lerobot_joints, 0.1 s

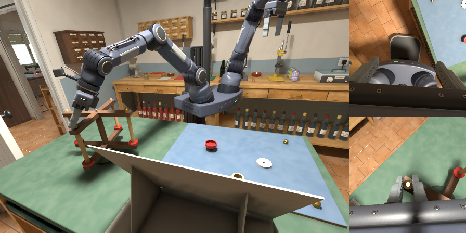R joints 85 30 20 55 -41 49 -136, 157 -874 237, -12 -56 -82, -98 20 0, 17. L joints -46 27 2 60 -15 108 45, 378 -8 469, 0 0 -100, 0 -100 0, 110. Torso joints 594. Base. Camera 766 -880 459, -74 53 -42, 61 79 -7
{"right_j1.pos": 85.5, "right_j2.pos": 30.5, "right_j3.pos": 19.6, "right_j4.pos": 54.8, "right_j5.pos": -41.2, "right_j6.pos": 49.3, "right_j7.pos": -136.1, "right_grip.pos": 16, "left_j1.pos": -45.6, "left_j2.pos": 26.7, "left_j3.pos": 2.1, "left_j4.pos": 59.7, "left_j5.pos": -15.0, "left_j6.pos": 108.1, "left_j7.pos": 44.8, "left_grip.pos": 100, "t1.pos": 593.6, "forward.pos": 0.0, "left.pos": 0.0, "turn_left.pos": 0.0}

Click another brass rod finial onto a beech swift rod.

{"right_j1.pos": 85.4, "right_j2.pos": 30.4, "right_j3.pos": 19.7, "right_j4.pos": 54.4, "right_j5.pos": -41.0, "right_j6.pos": 49.7, "right_j7.pos": -136.4, "right_grip.pos": 0, "left_j1.pos": -45.6, "left_j2.pos": 26.7, "left_j3.pos": 2.1, "left_j4.pos": 59.7, "left_j5.pos": -15.0, "left_j6.pos": 108.2, "left_j7.pos": 44.8, "left_grip.pos": 100, "t1.pos": 593.5, "forward.pos": 0.0, "left.pos": 0.0, "turn_left.pos": 0.0}
